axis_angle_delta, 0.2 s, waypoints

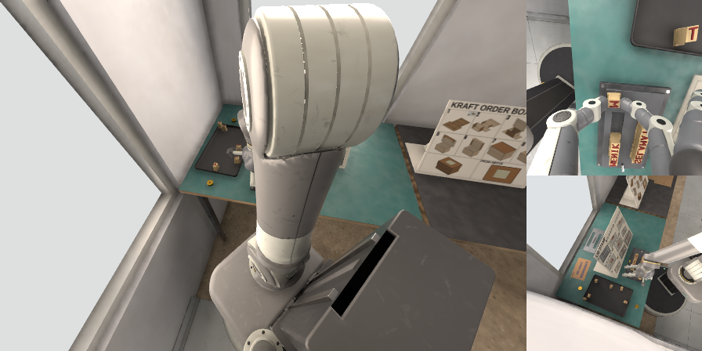R 335 -174 55, 0 0 -100, 62 -78 0, 18, tips 0 -22 176, 30 125 157, 0 19 179, -30 125 157. Base. Head -42 54. Camera -6 107 678, 43 -40 -81, -68 -74 0

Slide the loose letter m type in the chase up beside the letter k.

position: 0.0 0.0 0.2; gripper: 0.2; thumb: 0.0 0.3 -0.2; index: 0.0 0.0 0.0; middle: 0.0 -0.7 -0.3; ring: 0.0 -0.1 0.1
base: 0.0 0.0 0.0
